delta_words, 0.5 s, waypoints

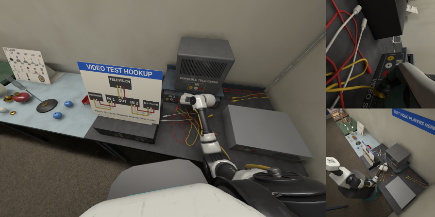R 161 614 514, 15 82 56, -96 0 27, 0, tips 16 36 124, 18 57 126, 6 45 63, -10 43 56, -22 42 51. Base. Head -9 52. Camera 661, 0 80 60, 100 0 0

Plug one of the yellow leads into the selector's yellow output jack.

R up 1 near 2 tipaway 0 open 2t499498500i500503500m500500501r500500500l501499501 B500500500
